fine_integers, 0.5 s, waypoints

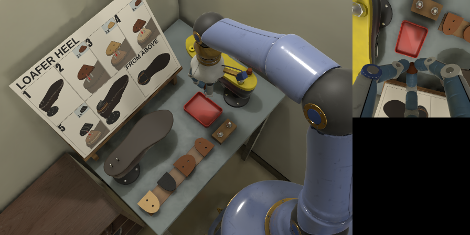R 479 -133 189, 0 -1 -100, 21 98 -1, 10, tips 0 -12 146, 12 7 146, -11 7 145. Base. Camera 206 227 1008, 30 -26 -92, -74 -68 -5
47886,-13287,18855,3280,31207,-85,974,0,-1165,14555,1216,721,14553,-1071,705,14538,0,0,0

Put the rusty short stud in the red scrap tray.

47163,-12871,2537,8253,30312,-3,3644,0,1996,12223,-2580,-1387,10953,2531,-1495,11037,5,-19,1
